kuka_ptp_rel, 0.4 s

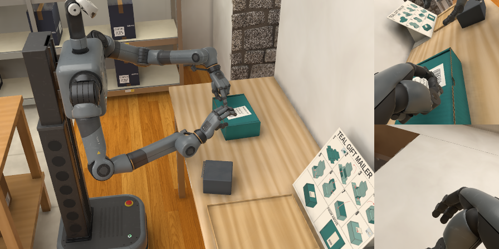R joints 0 22 -17 104 16 17 12, 629 -169 971, 87 44 -23, 26 0 97, 55, tips 16 11 124, 27 83 125, 6 83 125, -16 82 121. L joints 44 37 -34 91 70 -68 -22, 643 80 903, 3 -6 -100, -46 89 -7, 0, tips 35 -77 94, 29 -108 121, 6 -40 65, -13 -38 59. Torso joints 628. Base. Camera 303 -1681 2021, 8 81 -57, 99 -12 -3

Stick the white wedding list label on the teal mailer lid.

R: PTP_REL {A1 0.23, A2 -0.10, A3 -0.08, A4 -0.41, A5 0.06, A6 0.13, A7 -0.03}
R: GRIP(67.5)
R: SET_thumb({thumb_x -0.3, thumb_y -5.6, thumb_z 0.0})
R: SET_index({index_x 0.4, index_y 5.8, index_z 0.0})
R: SET_middle({middle_x 0.0, middle_y 5.8, middle_z 0.0})
R: SET_ring({ring_x -0.4, ring_y 5.8, ring_z 0.0})
L: PTP_REL {A1 -9.13, A2 9.74, A3 8.87, A4 10.77, A5 0.57, A6 0.47, A7 6.25}
L: SET_index({index_x -0.1, index_y -1.4, index_z -0.8})
SET_base({forward -0.1, left 0.0, turn_left 0.05})
